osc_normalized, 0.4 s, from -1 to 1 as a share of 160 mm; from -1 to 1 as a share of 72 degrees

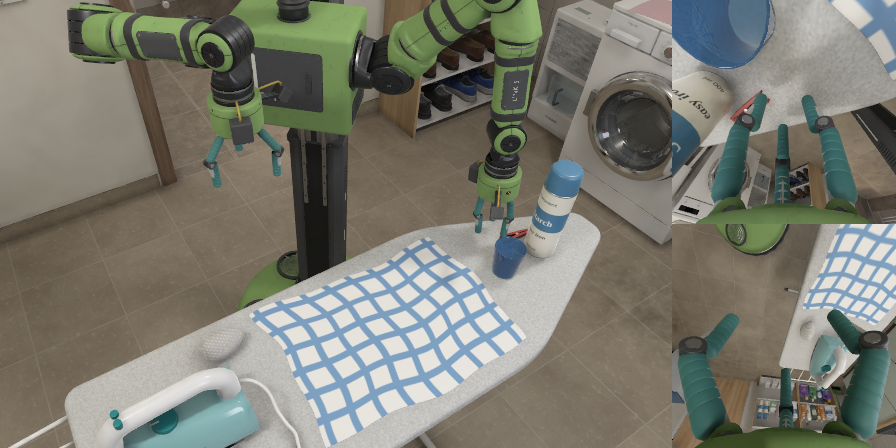R 413 14 1155, 0 0 -100, 0 100 0, 102. L 198 467 918, 4 8 -100, 46 -89 -5, 47. Camera 1092 338 1757, -69 -17 -71, -23 97 0

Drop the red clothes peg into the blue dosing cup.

[0.000, 0.000, 0.000, 0.000, 0.000, 0.000, -1.00, -0.002, 0.013, -0.001, 0.008, 0.023, -0.038, 0.14]
